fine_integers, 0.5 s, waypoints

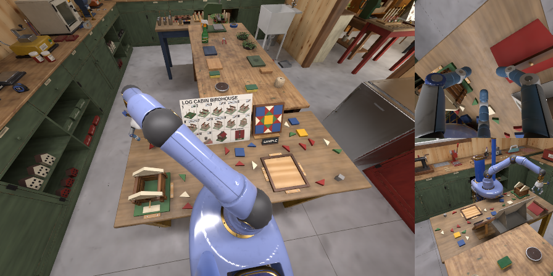R 486 409 170, -9 14 -99, 46 -87 -16, 52, tips 0 -35 146, 30 17 146, -29 17 146. Base. Head -8 55. Camera 11 141 770, 57 -8 -82, -14 -99 0
48588,40930,16966,-28961,-7167,819,5243,0,-3455,14646,2967,1698,14640,-2927,1714,14630,0,0,0,-1401,9606

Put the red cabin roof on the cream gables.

58208,35595,12801,-31428,-203,-48,5217,0,-3451,14649,2925,1708,14657,-2903,1741,14647,20,-1,1,-1412,9597
